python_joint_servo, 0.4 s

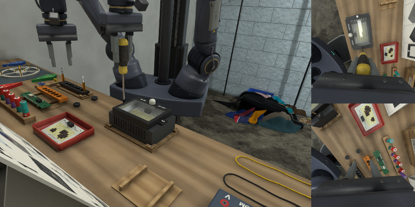R joints 26 16 44 96 -31 81 -22, 425 -228 971, 0 0 -100, 72 -69 0, 39. L joints -42 30 -6 77 -13 85 95, 432 2 1017, 0 0 -100, 83 -55 0, 29. Torso joints 404. Base. Camera 978 285 1163, -86 -27 -43, -32 94 5
right.servo_j([0.460, 0.280, 0.761, 1.668, -0.534, 1.408, -0.391])
right.gripper.move(0.039)
left.servo_j([-0.729, 0.529, -0.112, 1.345, -0.230, 1.483, 1.653])
left.gripper.move(0.029)
torso.move(0.404)
base.move(0.000, 0.000, 0.000)

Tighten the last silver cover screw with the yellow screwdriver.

right.servo_j([0.460, 0.279, 0.762, 1.667, -0.534, 1.410, -0.391])
left.servo_j([-0.605, 0.519, 0.074, 1.370, -0.307, 1.477, 0.781])
left.gripper.move(0.000)
